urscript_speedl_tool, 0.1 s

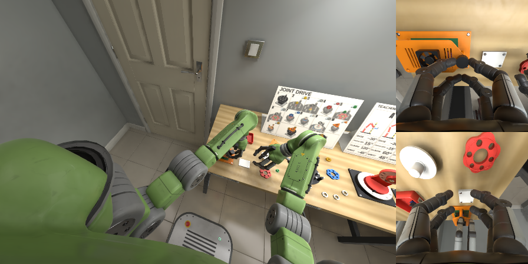R 319 647 320, -43 89 15, -33 0 -95, 31, tips 19 -24 147, 18 24 146, -18 23 146, -18 -23 147. L 187 646 355, -3 100 -8, 94 0 -35, 20, tips 18 18 147, 18 -18 146, -18 -6 146, -18 5 146. Base. Camera 708, 0 79 62, 100 0 0

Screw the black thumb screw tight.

speedl(in_tool([0.000, 0.000, 0.000, 0.00, 0.00, 0.00]), a=5) # right
rq_move(192) # right
set_thumb([0.000, 0.000, 0.000]) # right
set_index([0.000, 0.000, 0.000]) # right
set_middle([0.000, 0.000, 0.000]) # right
set_ring([0.000, 0.000, 0.000]) # right
speedl(in_tool([0.004, -0.009, 0.001, 0.05, -0.02, 0.52]), a=5) # left
rq_move(249) # left
set_thumb([0.000, -0.042, -0.034]) # left
set_index([0.000, 0.052, -0.043]) # left
set_middle([0.000, 0.042, -0.041]) # left
set_ring([0.000, -0.042, -0.041]) # left
set_base([0.000, 0.000, 0.00])
